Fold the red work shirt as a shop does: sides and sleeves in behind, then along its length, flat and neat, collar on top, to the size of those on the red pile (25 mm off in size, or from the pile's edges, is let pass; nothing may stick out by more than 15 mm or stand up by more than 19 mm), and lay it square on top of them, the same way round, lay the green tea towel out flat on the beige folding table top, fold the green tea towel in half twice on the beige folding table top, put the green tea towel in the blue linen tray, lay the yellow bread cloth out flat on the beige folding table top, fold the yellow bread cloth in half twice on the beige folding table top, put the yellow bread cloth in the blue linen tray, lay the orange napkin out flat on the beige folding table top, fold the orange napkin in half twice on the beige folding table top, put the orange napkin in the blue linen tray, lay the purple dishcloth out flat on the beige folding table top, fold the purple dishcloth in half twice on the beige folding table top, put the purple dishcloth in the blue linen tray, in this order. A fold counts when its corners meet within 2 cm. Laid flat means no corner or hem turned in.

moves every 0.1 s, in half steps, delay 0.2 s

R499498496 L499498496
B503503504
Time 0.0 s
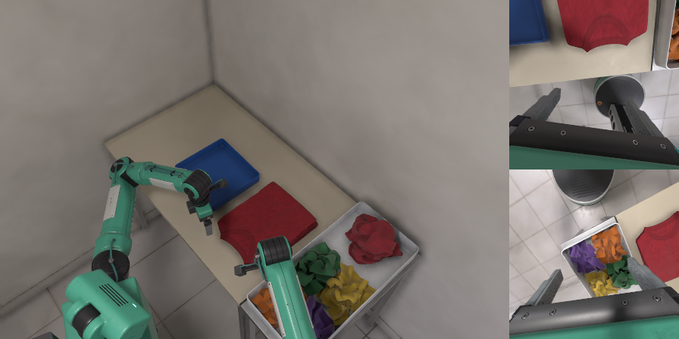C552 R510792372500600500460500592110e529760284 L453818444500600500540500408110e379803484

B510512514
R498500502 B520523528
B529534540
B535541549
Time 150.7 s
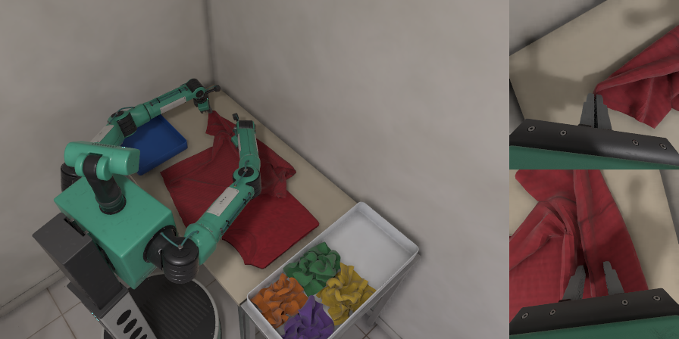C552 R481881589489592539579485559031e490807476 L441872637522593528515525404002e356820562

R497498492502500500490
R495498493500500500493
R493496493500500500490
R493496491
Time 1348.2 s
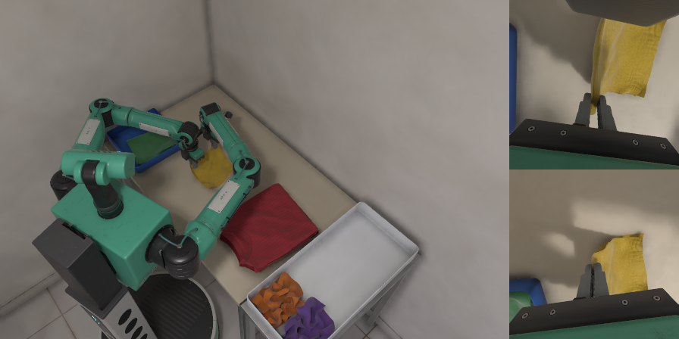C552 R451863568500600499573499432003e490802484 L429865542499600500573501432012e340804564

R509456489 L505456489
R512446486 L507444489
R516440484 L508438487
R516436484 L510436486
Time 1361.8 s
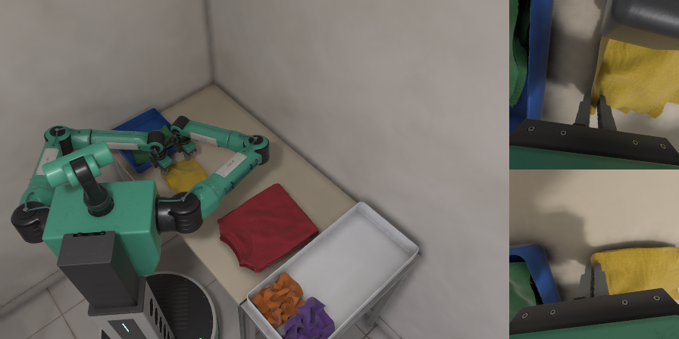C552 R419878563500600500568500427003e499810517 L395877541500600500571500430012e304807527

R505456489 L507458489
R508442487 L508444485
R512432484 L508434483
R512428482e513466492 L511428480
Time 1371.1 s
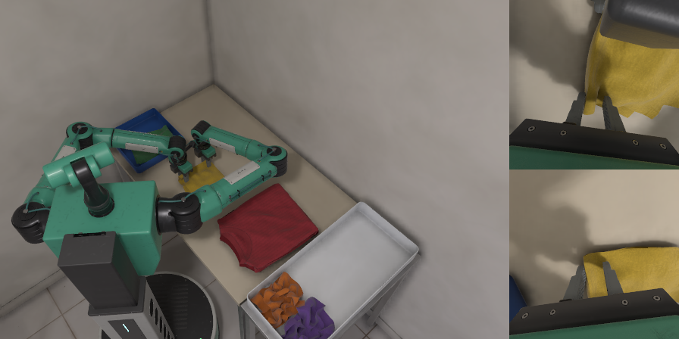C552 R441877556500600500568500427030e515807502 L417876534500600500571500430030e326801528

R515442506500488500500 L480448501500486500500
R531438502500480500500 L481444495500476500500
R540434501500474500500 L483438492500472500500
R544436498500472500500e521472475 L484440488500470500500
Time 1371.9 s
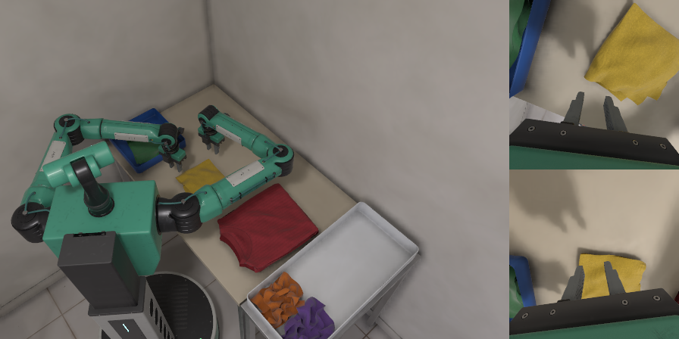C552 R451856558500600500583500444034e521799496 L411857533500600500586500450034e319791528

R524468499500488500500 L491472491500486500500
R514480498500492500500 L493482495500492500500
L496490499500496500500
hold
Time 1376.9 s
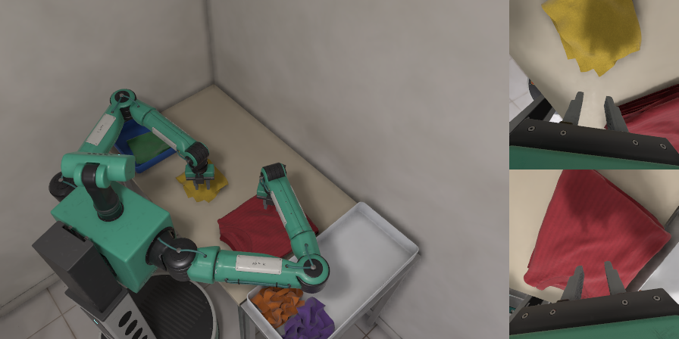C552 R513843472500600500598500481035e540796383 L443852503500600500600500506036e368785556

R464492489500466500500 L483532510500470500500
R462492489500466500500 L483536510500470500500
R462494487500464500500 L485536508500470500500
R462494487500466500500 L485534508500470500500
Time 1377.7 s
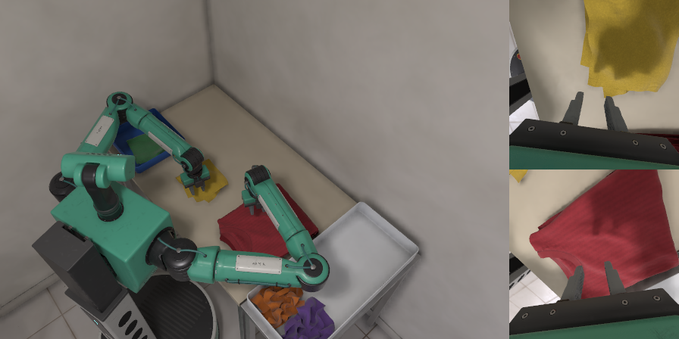C552 R499841467500600500595500530035e540796384 L436866507499600500587500549036e361791558

R479496493500482500500e501494506 L491518505500484500500
R485496496500488500500 L494510503500490500500
R494498497 L496504501
hold
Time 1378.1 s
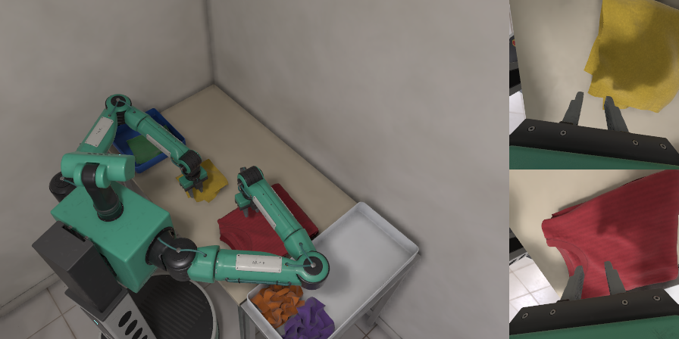C552 R494841465500600500587500549035e540795386 L434871509500600500577500564036e359795559

hold
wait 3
R498498498 L500498498
hold
hold
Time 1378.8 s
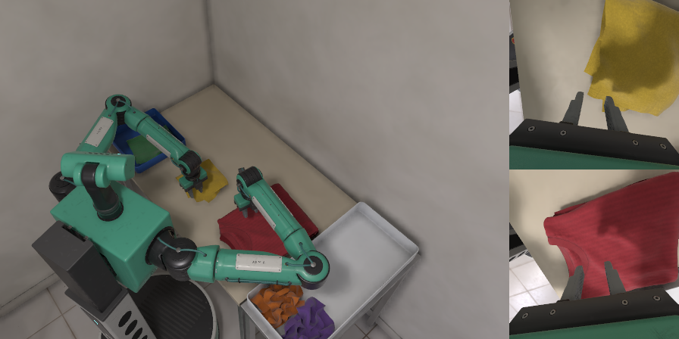C552 R493841465500600500586500550035e540795386 L434872509500600500577500564036e359795559

hold
L498504498
L496510499502498500503
L496520501
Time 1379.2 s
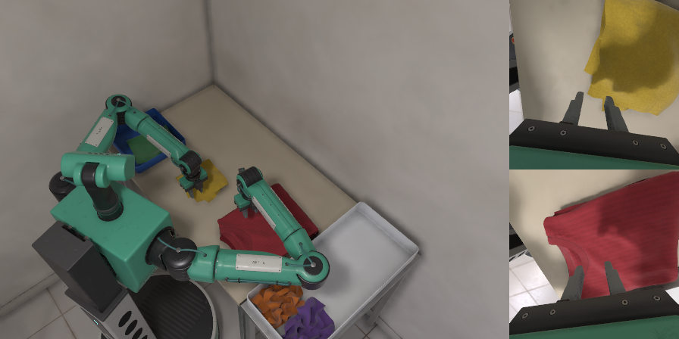C552 R493841465500600500586500550035e540795386 L434872509500600500577500564036e359795559

L496528501502500498497
L494532499
L494530499502500498500
L494522499502500498500
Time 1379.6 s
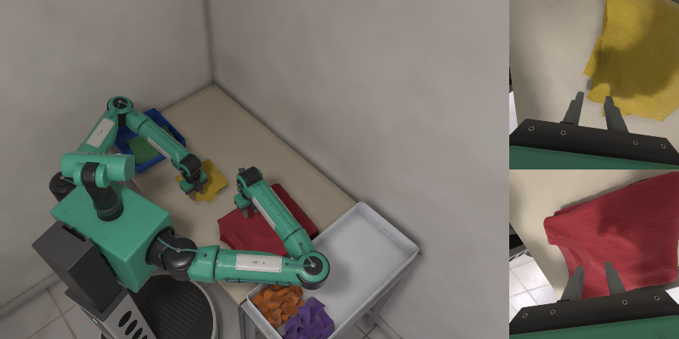C552 R493841465500600500586500550035e540795386 L434878509501600501576499565034e359799559

L496514501
L498506500
hold
L498498498
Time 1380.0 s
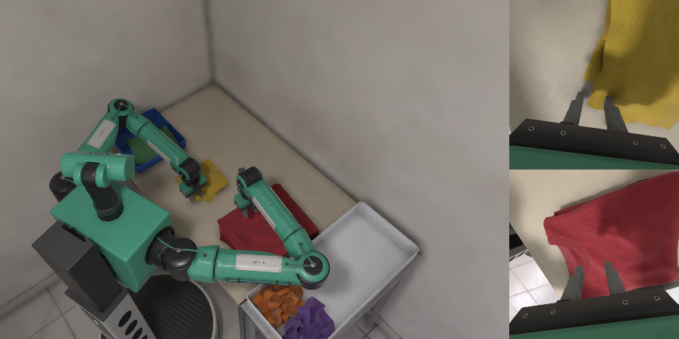C552 R493841465500600500586500550035e540795386 L433881509502600502576498565034e359801559

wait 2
L498502500
L498506500
L498508498
L498508498
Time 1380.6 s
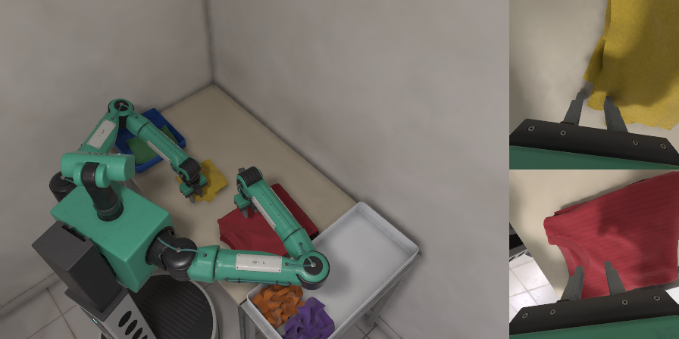C552 R493841465500600500586500550035e540795386 L433882509502600502576498565034e359801559

L498510498
L496510499
hold
R498498500
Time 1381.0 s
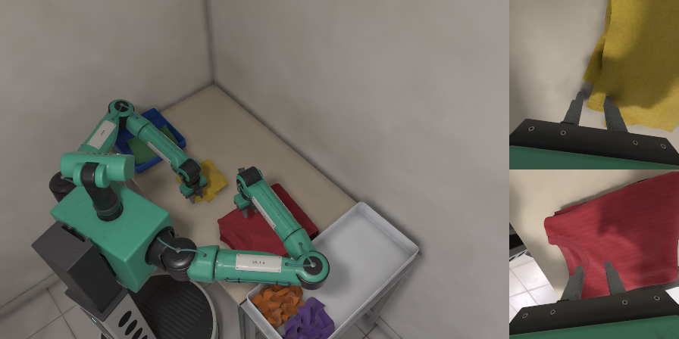C552 R493841465500600500586500550035e540795386 L433883509502600502576497565034e359802559

hold
hold
hold
L496508499
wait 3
L496508499496502503500
L498508500494502503496
L500508502496500503500
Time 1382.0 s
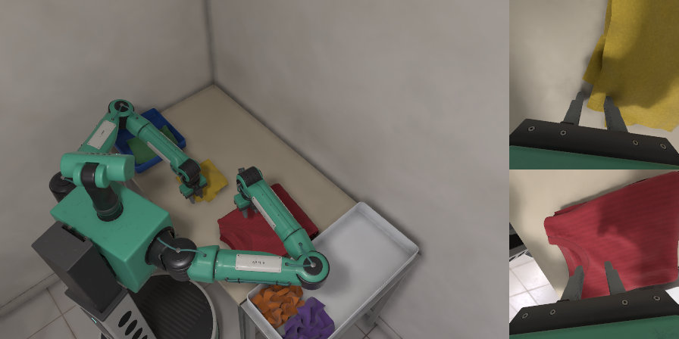C552 R493841465500600500586500550035e540795386 L433883509502600502577497564034e359802559

L500508502498500502495
hold
L498508502498500500496
L500508502
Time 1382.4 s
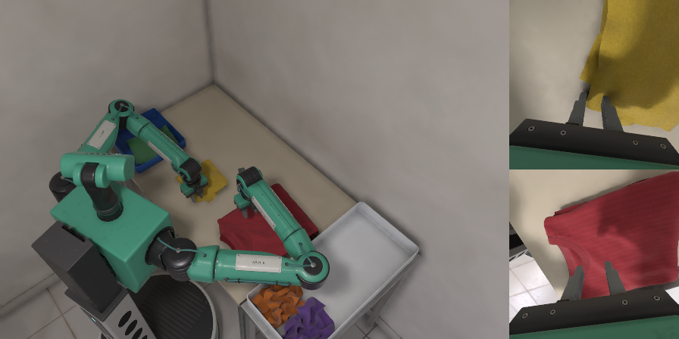C552 R493841465500600500586500550035e540795386 L434883510502600502577498564025e359802559

L500508502500500500496
L503508504500500500500
L501508504500500500496
L501508504
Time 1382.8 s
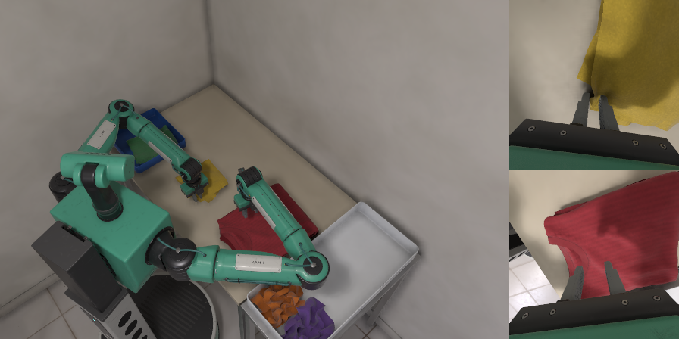C552 R493840465500600500586500550035e540795386 L435883510502600502577497564017e359802559

L500508502500500498497
L503508504
L501508504502500498497
L501508504502500498500
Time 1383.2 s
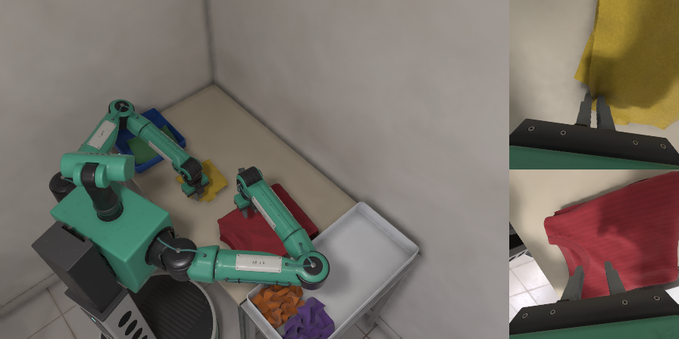C552 R493841465500600500586500550035e540795386 L436883511504600503577496564009e360802559

L500508502503500495495
L498508502503500495500
L498508500503500495500
hold
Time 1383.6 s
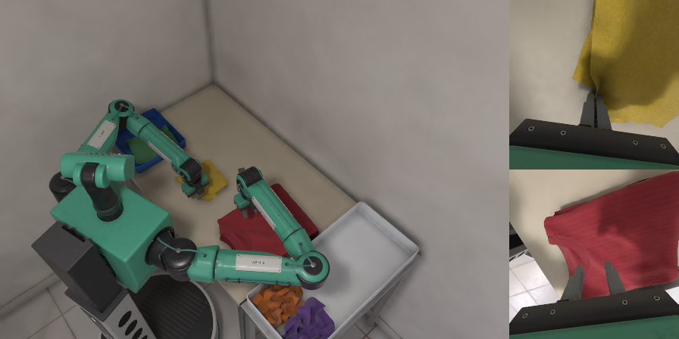C552 R493840465500600500586500550035e540795386 L436883511507600505577492564002e359802559

hold
hold
L498504500498500502500
L498496500496500503500
L498480500495500505500
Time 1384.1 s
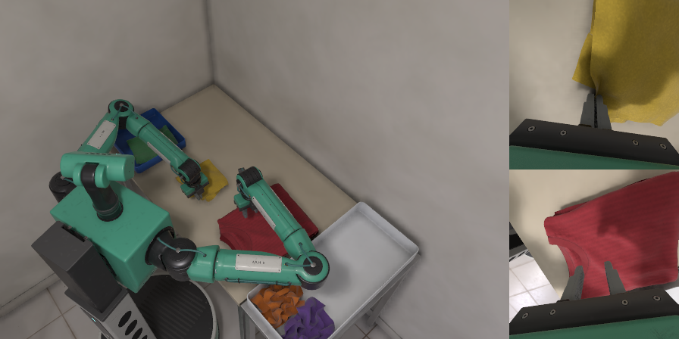C552 R493840465500600500586500550035e540795386 L436883511508600506576490564002e359802559

L496462503493500507500
L491450507493498509500
L486446514495498509500
L484444518497500505500
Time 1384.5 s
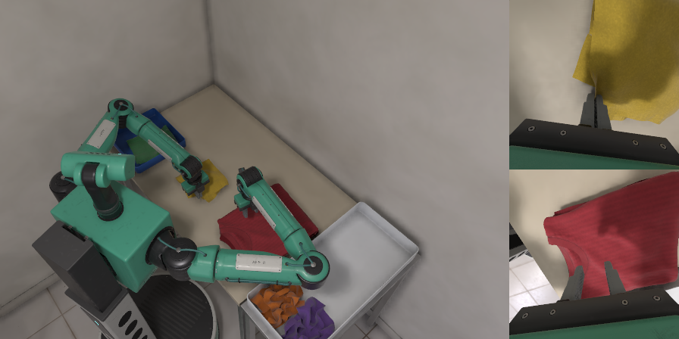C552 R493841465500600500586500550035e540795386 L436879512504600502577496564002e359800559

L483446523
L479448527
L476452530
L474456532
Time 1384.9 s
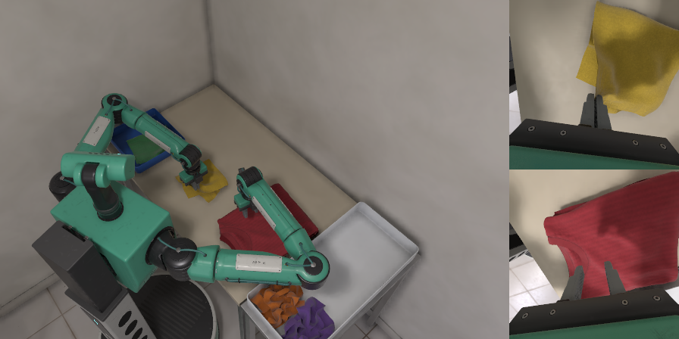C552 R493841465500600500586500550035e540795386 L434868515500600499576500564002e354794560

L472460534
L469464537
L465470539
L464474543e452484501
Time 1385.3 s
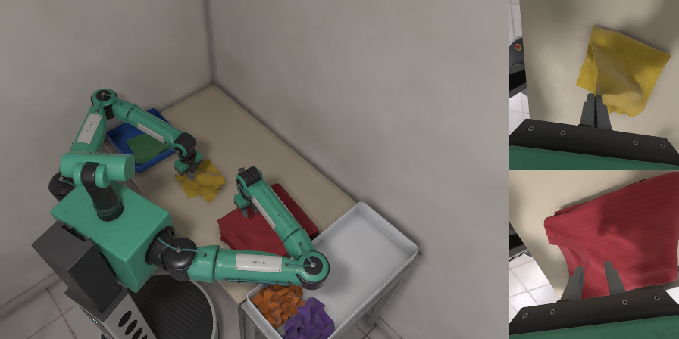C552 R493841465500600500586500550035e540795386 L429859522500600499576500564002e345789561

L464478545
L462482546
L462482546
L462480548
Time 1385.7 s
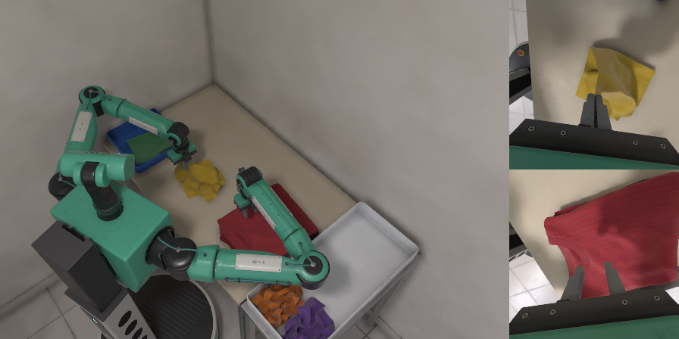C552 R493840465500600500586500550035e540794385 L422853531500600499576500564002e334786562

L462482546
L462482544
L462480544
L465482539
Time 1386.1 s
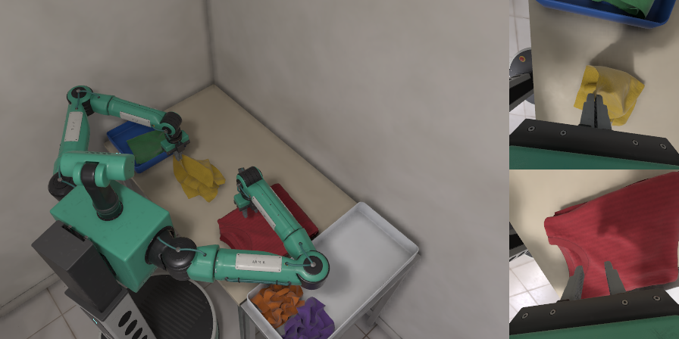C552 R493841465500600500586500550035e540795385 L413849542500600499576500564002e321785561

L472486532
L481488523
L488492514
L493496505
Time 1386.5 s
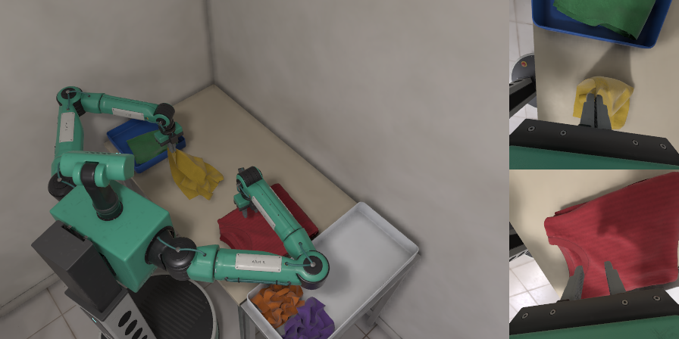C552 R493840465500600500586500550035e540795385 L407846550500600499576500564002e314785559

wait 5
L500498498
hold
hold
hold
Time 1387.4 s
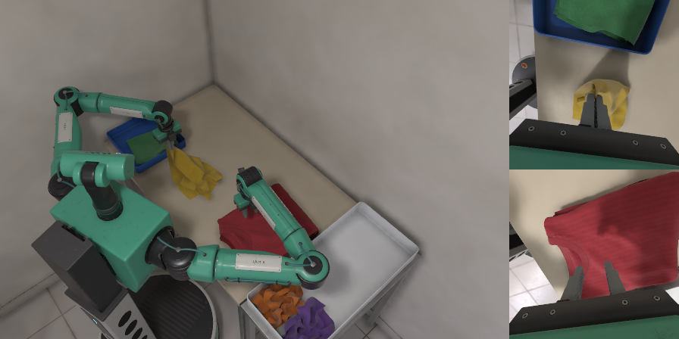C552 R493840465500600500586500550035e540795386 L406845551500600499576500564002e313785559

R494498501 L498498498500496500500
R488500504500498500500 L498500500500492500500
R481500507 L496500503500484500500e502494498
R473500512500496500500 L496500503500476500500
R468500514500494500500e503496538 L494498503500468500500
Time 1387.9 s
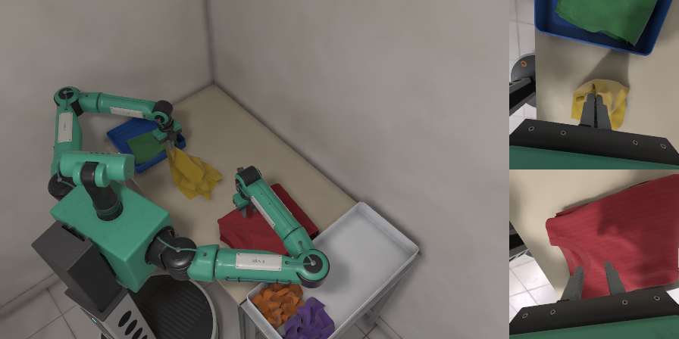C552 R491841466500600500586500551035e540795388 L406846552500600499572500569002e313784559

R462500517502494500500 L494496503500464500500
R458502520500494500500 L494498503500462500500
R460502520500494500500 L494500503500462500500
R463502521500494500500 L495498505500462500500
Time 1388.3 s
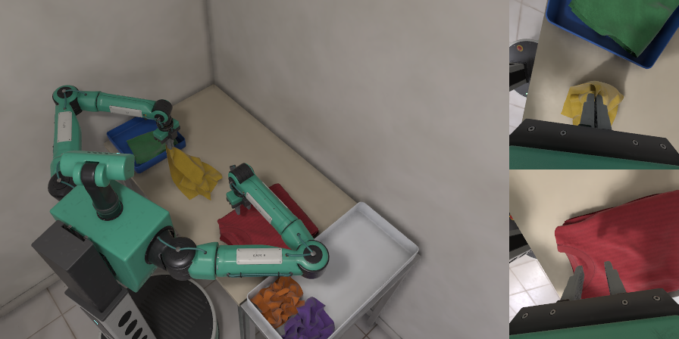C552 R485841469500600500584500554035e541794394 L405845552500600499556500583002e312783559

R460502520500494500500 L494498503500462500500
R460502518500494500500 L494498503500464500500
R460500518502494502500 L494500503500464500500
R460500520502494502500e492496547 L495500505500462500500
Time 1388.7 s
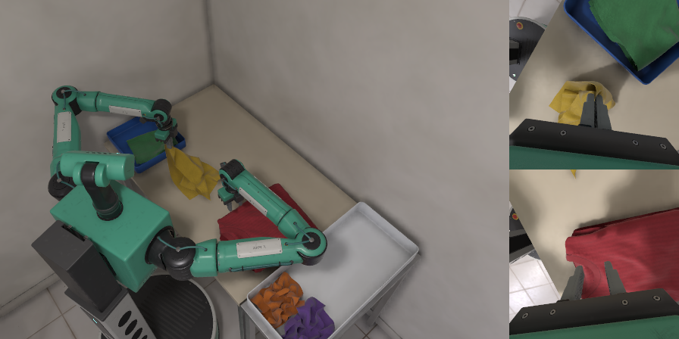C552 R476842474500600499581500558035e540794408 L404846554500600499528501596002e311783559

R462502519500494500500 L495498505502462500500
R462504519500494500500 L494498503502462500500
R462504519500494500503 L494500503500462500500
R463504521500494500500 L496498503500464500500
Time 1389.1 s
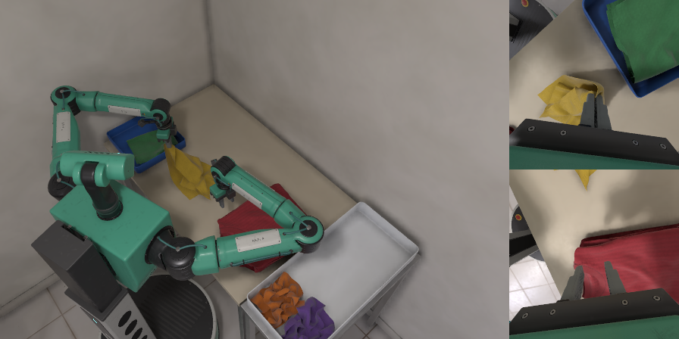C552 R469842478500600500579500561035e539794415 L403846555500600500505500600002e311783558

R463506521500494500496 L496498503500464500500
R464508519 L496498501500462500500
R464510519e484500545 L496498499500462500500
R465512521500500500506 L496498499500462500500e500492498
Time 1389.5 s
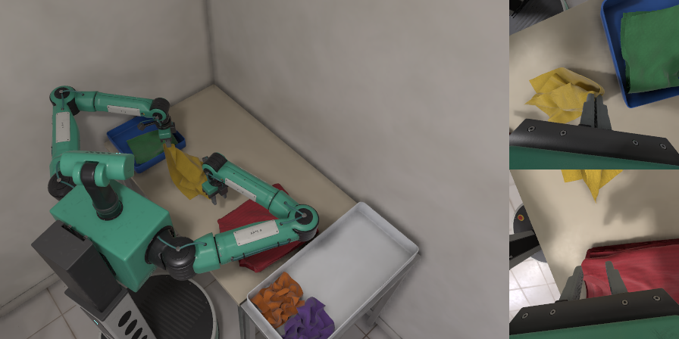C552 R461844483500600500576500565038e535795429 L403846556500600500474501597002e310783558

R465512523 L496498501500464500500
R467514523 L498496500500464500500
R467516523 L498498500500462500500
R467514523 L496498501500462500500
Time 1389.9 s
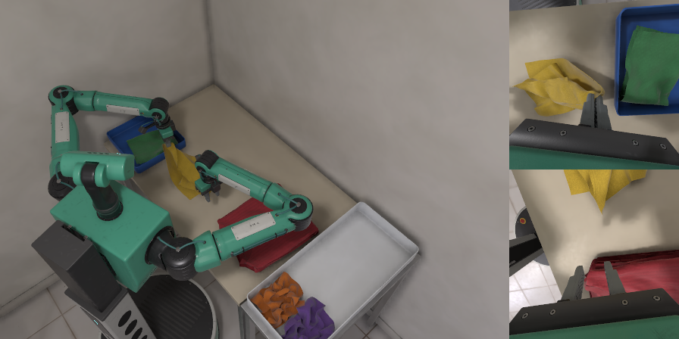C552 R454847488500600499576500565034e532794436 L402846556501600500452501588002e309782558

R467514523 L496498499502462500500
R467514523 L496498499502462500500
R467514523 L496498501500464500500
R467514523 L496498501500464500500
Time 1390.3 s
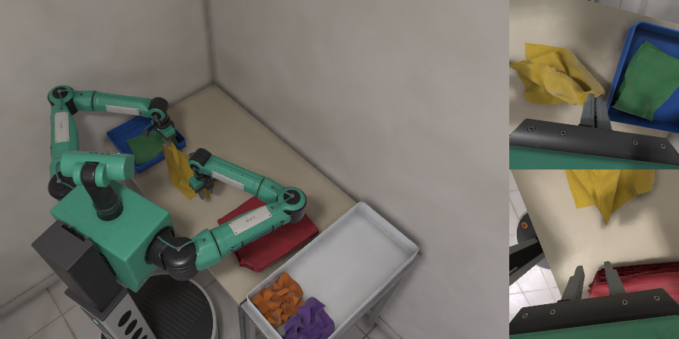C552 R446850494500600499576500565034e526797447 L401846556501600500427500569002e308782557

R466514521 L498498498500462500500
R468514520 L498498498500462500500e504494499
R470514520 L498498498500462500500
R474514520 L498498498500464500500
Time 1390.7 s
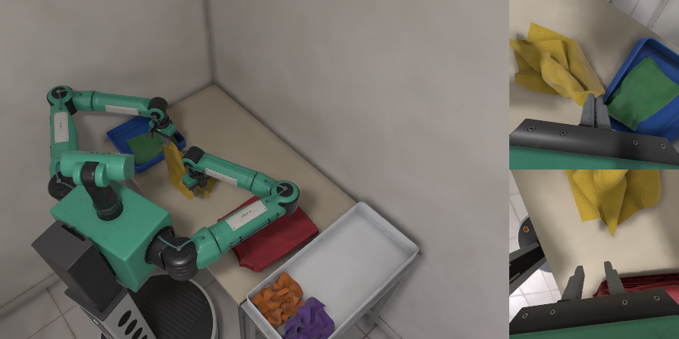C552 R439854499500600499576500565034e521799455 L401846557501600500412500547002e308782557

R476516517 L500498498500462500500
R482518515 L500498498500462500500
R484520514 L502498498500462500500
R486518514 L500498498500464500500
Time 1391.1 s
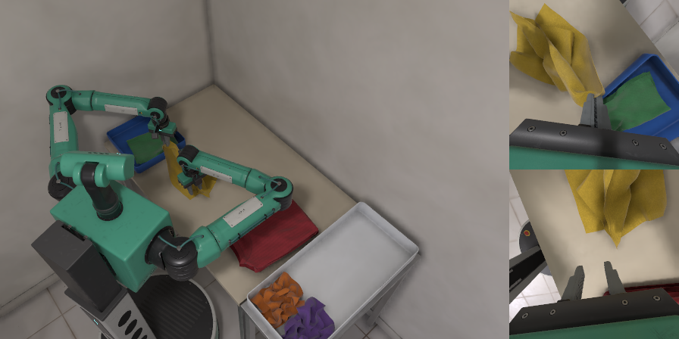C552 R434857503500600499576500565034e517801461 L400846557501600500402501521002e307781557

R486516514 L499498496500464500500
R487518512 L499498496500462500500e506492499
R485518510 L499496496500462502500
R485518510 L500496498500462502500
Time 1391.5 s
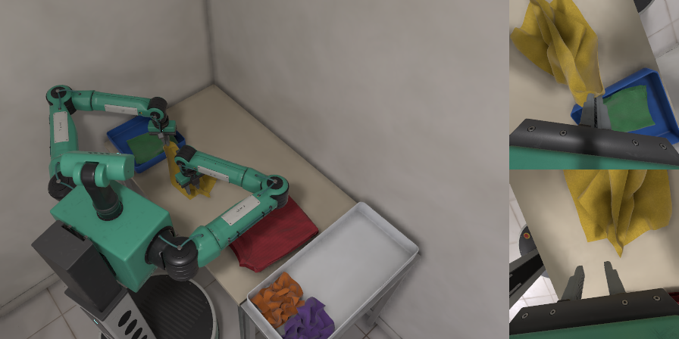C552 R432862507500600499576500565034e514804464 L400846557501600500400501494002e307781557

R487518512 L500498498500462500500
R487520512 L499500496500464500500
R485520512e487506512 L499498496500464500500
R485518512 L501498496500462500500
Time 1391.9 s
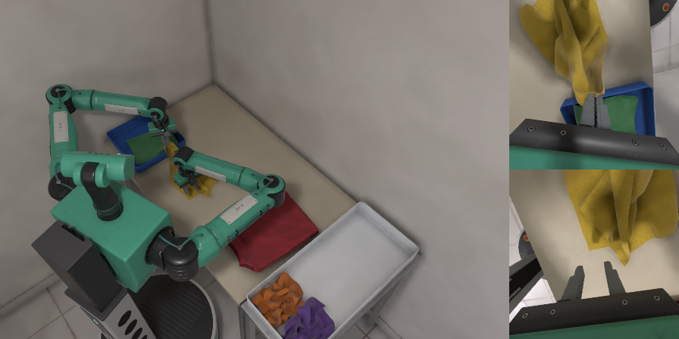C552 R429865509500600499576500565034e512806466 L400846557500600500404500470002e308780557

R487518512 L502498498502462500500
R487518510 L499500496500466500500
R491514509 L499496496500472500500
R493508507 L499496496500480500500
